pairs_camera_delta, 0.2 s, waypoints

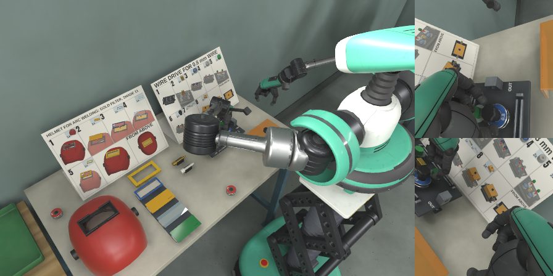R 259 -166 1354, 0 68 73, -90 -32 30, 32, tips 15 14 124, 15 79 125, 6 44 74, -10 40 66, -21 39 59. L 86 -59 1322, 0 69 72, -23 70 -67, 20, tips 15 -23 124, 15 -71 125, 7 -44 73, -10 -40 66, -22 -38 59. Base. Camera 1032, 0 -68 -73

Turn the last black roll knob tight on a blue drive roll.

R: position x=+0 y=+1 z=+0 grip=+1 thumb thumb_x=+0 thumb_y=-1 thumb_z=+0 index index_x=+0 index_y=+0 index_z=+0 middle middle_x=+0 middle_y=-1 middle_z=-1 ring ring_x=+0 ring_y=+0 ring_z=+0 little little_x=+1 little_y=+0 little_z=-1 | L: position x=+0 y=+0 z=+0 rotation rx=+0.0 ry=-10.2 rz=-10.6 grip=+1 thumb thumb_x=+0 thumb_y=+0 thumb_z=+0 index index_x=+0 index_y=+0 index_z=+0 middle middle_x=+0 middle_y=+0 middle_z=+1 ring ring_x=+0 ring_y=+0 ring_z=+0 little little_x=+0 little_y=+0 little_z=+0 | base forward=+0 left=+0 turn_left=+0.0
